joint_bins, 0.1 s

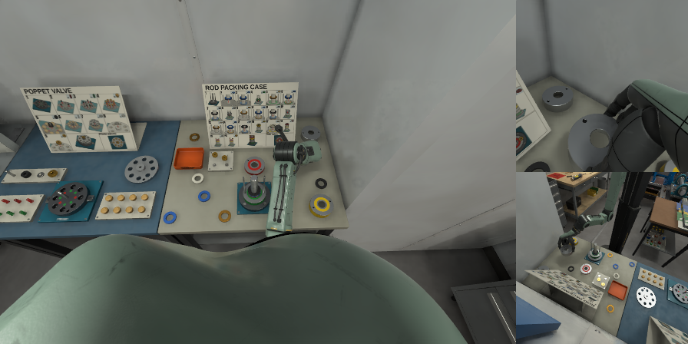R joints -26 11 103 -25 -77 72, 643 207 136, 26 33 -91, 77 -64 -1, 61, tips 19 2 149, 19 110 150, 8 55 76, -13 52 68. Torso joints 764. Base. Head 34 58. Camera 88 39 880, 44 30 -85, 56 -83 0

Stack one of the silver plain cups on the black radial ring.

132 126 137 143 126 107 100 128 128 128 128 128 128 128 128 128 128 128 128 128 128 128 128 128 128
